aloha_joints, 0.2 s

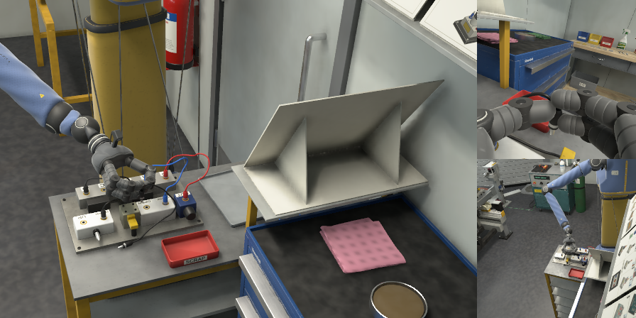R joints 36 68 -80 101 36 -19 150, 835 -488 138, 97 11 -20, 13 -98 12, 0, tips 0 -13 159, 15 3 158, -15 12 161. Torso joints 909. Base. Camera 1937 -1089 1116, -63 52 -57, 60 80 6
[0.622, 1.195, -1.404, 1.764, 0.623, -0.329, 2.616, 0.00, 0.000, -0.013, 0.159, 0.015, 0.003, 0.158, -0.015, 0.012, 0.161, 0.909, 0.000, 0.000, 0.000]

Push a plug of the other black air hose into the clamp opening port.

[0.694, 1.254, -1.380, 1.782, 0.459, -0.337, 2.696, 0.00, 0.000, 0.003, 0.148, 0.015, -0.004, 0.153, -0.015, -0.005, 0.151, 0.909, 0.000, 0.000, 0.000]
